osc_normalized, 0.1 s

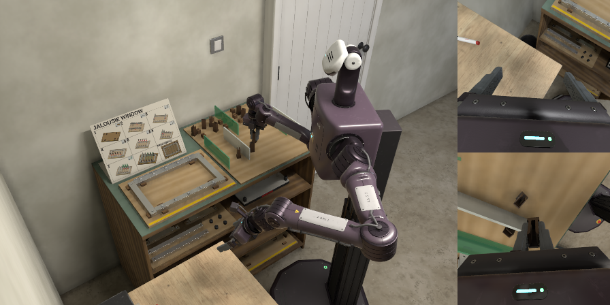R 308 -464 133, -1 0 -100, -87 49 0, 15. L 474 274 265, 56 -32 -77, -50 -87 0, 110. Base. Camera 502 1242 1425, -3 -78 -63, -100 5 -2

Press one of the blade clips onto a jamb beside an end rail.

[0.000, 0.000, 0.000, 0.000, 0.000, 0.000, 1.00, 0.000, 0.000, 0.000, 0.000, 0.000, 0.000, -1.00, 0.000, 0.000, 0.000]
